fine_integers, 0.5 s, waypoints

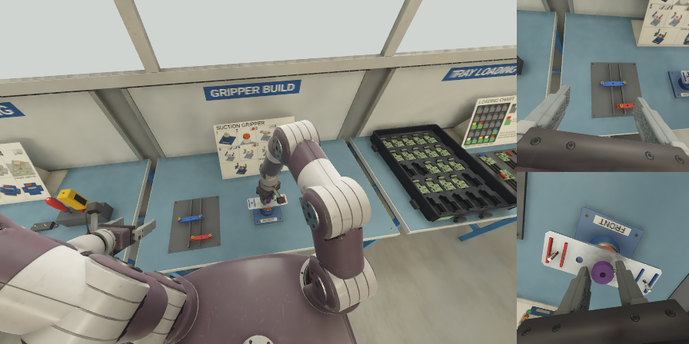R 438 -116 118, 2 0 -100, -52 86 -1, 39. L 308 337 307, 66 -12 -75, -20 -98 -1, 94. Base. Camera 15 -10 893, 60 -9 -80, -15 -99 0
43765,-11600,11756,-8370,30085,-79,3872,30770,33683,30736,28656,-2900,10968,9400,0,0,0

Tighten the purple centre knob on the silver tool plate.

43749,-11616,11804,-23071,21208,-159,3872,30781,33702,30726,28654,-2897,10968,9400,-8,4,0
